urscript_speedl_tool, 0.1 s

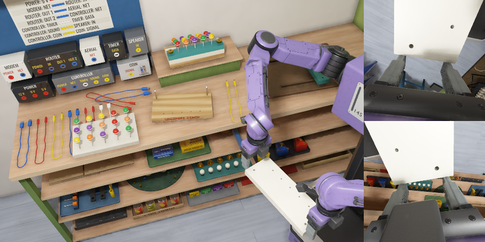R 163 1020 741, -1 100 2, -85 0 -52, 67. L 324 1021 479, 1 100 -1, 85 0 52, 67. Base. Camera 1159, -7 73 68, 100 9 0

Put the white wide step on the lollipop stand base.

speedl(in_tool([0.000, 0.000, 0.000, 0.00, 0.00, 0.00]), a=5) # right
rq_move(76) # right
speedl(in_tool([0.000, 0.000, 0.000, 0.00, 0.00, 0.00]), a=5) # left
rq_move(76) # left
set_base([0.108, 0.000, -0.08])
